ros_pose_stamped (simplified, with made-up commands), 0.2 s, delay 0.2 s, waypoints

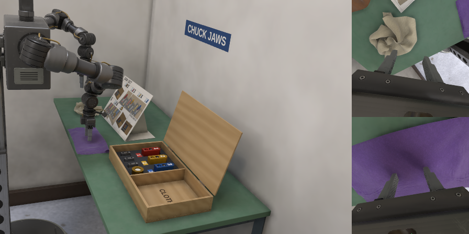R 350 40 25, 0 0 -100, 1 -100 0, 60. L 399 420 204, 1 1 -100, -70 -71 -2, 60. Base. Camera -34 -1774 880, 42 84 -35, 91 -40 12
right_pose: {position: {x: 0.3499, y: 0.0395, z: 0.0251}, orientation: {x: 1.000, y: 0.007, z: -0.002, w: 0.002}}
right_gripper: {position: 0.0599}
left_pose: {position: {x: 0.3995, y: 0.4203, z: 0.2039}, orientation: {x: -0.926, y: 0.378, z: -0.005, w: 0.006}}
left_gripper: {position: 0.0600}
base: {forward: 0.0000, left: 0.0000, turn_left: 0.000}

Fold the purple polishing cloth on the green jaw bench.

right_pose: {position: {x: 0.3499, y: 0.0395, z: 0.0211}, orientation: {x: 1.000, y: 0.012, z: 0.002, w: 0.001}}
left_pose: {position: {x: 0.3991, y: 0.4208, z: 0.2033}, orientation: {x: -0.924, y: 0.383, z: -0.006, w: 0.004}}
base: {forward: 0.0000, left: 0.0000, turn_left: 0.001}
